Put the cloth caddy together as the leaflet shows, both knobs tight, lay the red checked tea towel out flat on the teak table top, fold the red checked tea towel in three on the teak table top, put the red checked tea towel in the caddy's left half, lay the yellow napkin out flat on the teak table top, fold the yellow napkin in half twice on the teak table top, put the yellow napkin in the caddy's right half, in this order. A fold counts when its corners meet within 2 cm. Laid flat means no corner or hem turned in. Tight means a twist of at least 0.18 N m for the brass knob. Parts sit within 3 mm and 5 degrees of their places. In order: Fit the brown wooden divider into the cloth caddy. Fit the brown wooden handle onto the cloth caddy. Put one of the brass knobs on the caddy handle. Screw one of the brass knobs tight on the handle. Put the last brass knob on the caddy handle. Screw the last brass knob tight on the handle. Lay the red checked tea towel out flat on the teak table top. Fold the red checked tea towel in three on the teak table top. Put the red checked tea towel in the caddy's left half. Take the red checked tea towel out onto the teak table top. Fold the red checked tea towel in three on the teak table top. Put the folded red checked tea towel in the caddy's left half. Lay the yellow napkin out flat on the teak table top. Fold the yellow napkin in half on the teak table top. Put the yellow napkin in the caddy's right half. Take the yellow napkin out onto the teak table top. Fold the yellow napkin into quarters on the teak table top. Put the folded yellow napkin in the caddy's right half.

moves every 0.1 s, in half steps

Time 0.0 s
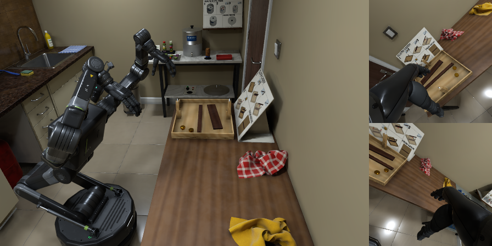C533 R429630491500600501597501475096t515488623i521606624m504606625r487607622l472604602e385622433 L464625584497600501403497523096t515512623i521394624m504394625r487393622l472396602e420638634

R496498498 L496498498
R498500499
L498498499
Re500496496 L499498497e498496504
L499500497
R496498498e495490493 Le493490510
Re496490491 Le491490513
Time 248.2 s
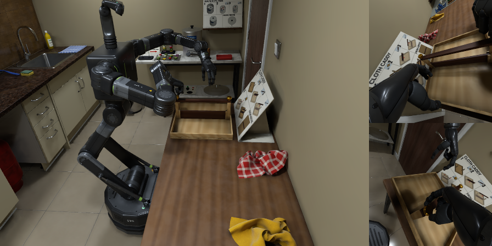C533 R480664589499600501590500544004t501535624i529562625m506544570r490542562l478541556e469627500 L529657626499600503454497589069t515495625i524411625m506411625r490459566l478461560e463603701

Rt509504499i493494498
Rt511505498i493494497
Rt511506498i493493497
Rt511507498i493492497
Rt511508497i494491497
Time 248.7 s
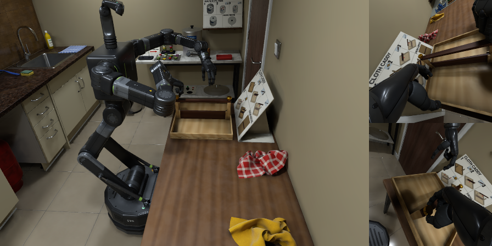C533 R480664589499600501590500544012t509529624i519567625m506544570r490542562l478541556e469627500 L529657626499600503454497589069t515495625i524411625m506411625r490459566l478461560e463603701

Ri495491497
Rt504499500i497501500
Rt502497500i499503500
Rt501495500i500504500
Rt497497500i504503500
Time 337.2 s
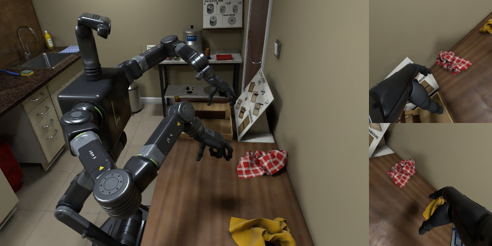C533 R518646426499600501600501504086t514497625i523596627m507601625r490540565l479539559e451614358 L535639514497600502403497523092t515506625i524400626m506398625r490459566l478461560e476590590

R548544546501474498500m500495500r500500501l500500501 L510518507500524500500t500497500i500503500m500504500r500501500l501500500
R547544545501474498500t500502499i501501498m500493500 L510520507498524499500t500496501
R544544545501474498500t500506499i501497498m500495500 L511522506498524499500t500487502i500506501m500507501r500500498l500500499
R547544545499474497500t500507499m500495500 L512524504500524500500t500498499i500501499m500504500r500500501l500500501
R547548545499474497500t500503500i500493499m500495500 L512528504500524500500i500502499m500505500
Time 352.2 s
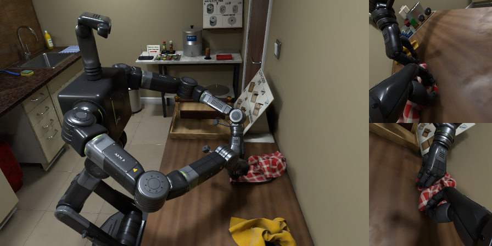C533 R543693447499600500566501575000t518548621i522553624m507553625r490543556l478542551e467636380 L545699476501600502518498598021t515471624i523435625m506435625r490460566l479461560e494632547

hold
hold
hold
L496500498
L497502496
L498504495
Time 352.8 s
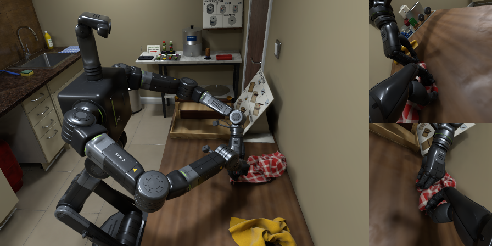C533 R543693447499600500566501575000t518548621i522553624m507553625r490543556l478542551e467636380 L545700476501600502517498598021t515471624i523435625m506436625r490460566l479461560e494632546

L497504496502500501500
hold
hold
Li501499501m501497501
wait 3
Lm500497502
hold
L496502500m500496502
L496504500i500499500
Lm500496502
hold
L497506501m500495502
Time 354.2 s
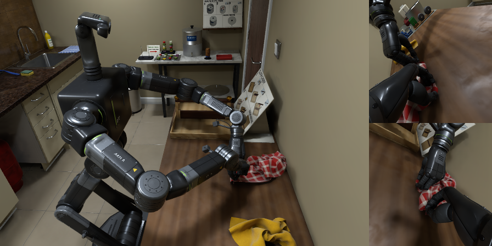C533 R543693447499600500566501575000t518548621i522553624m507553625r490543556l478542551e467636380 L545700475501600502517497598021t515471624i524435625m506436625r490460566l479461560e494632545

hold
Li500498500
L497504501
Lm500494502
Lt500498500i499500500m500499501
Lt500494499i499503500m500502500r500500499l500500499
Lt500499500i500499500m500499501r500499500l501500500
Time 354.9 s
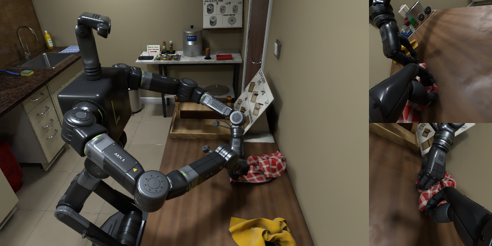C533 R543693447499600500566501575000t518548621i522553624m507553625r490543556l478542551e467637380 L545700475501600502517498598018t515469624i523436625m506437624r490460566l479461560e494633545

Lt500495499i500502500m500501500r500500499l500500499
L498506504t500500501i501501500m500500501r500500501l500500501
Lt500498499
Lt501492497i500504499m500503499r500500498l500500498
Lt501485495i499507498m500506498r500500497l501500497
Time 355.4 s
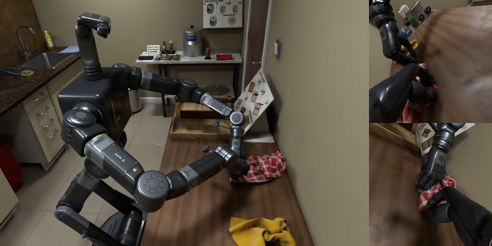C533 R543693447499600500566501575000t518548621i522553624m507553625r490543556l478542551e467636380 L545700475501600502517498598011t516465623i524438625m506439624r490460566l479461560e494633545

Lt501483494i498508497m500508497
Lt501486495i499507498m499507498r500500497l501499497
Lt501492497r500500497
L496502503t500496499i500503500m500502500l500500498
L496504503t500499500i500502500m500501501r500500497l500500498
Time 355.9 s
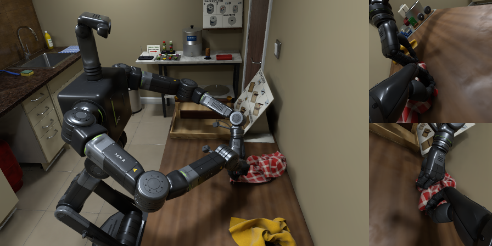C533 R543693447499600500566501575000t518548621i522553624m507553625r490543556l478542551e467636380 L545701475501600503517497598000t516452619i523444623m506447622r490460561l479460555e494633545

L497498501t499514505i501495502m501493504r500500505l500501504
Li501494503m501491505r500499504
Lt499512504i501494503m501490505r500499504
Lt499509502i501495502m501491504r500500502
Lt500503501m501492504l500500501
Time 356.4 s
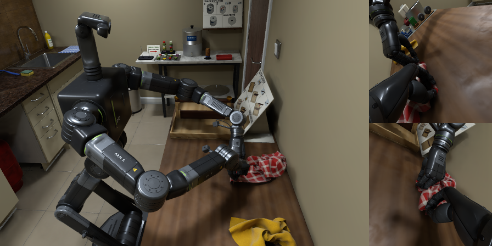C533 R543693447499600500566501575000t518548621i522553624m507553625r490543556l478542551e467636380 L545700475501600503517497598011t515466624i524440626m506442625r490460565l479461559e494633545

Lt500501500
Lm500493503
L497504501t500498500i500501500m500495503
Lt500497499i500503499m500500501
Lt500493498i499506498m500503499r500500499l500500499
Lt501489497i499508498m499505498r500500497l501500497
hold
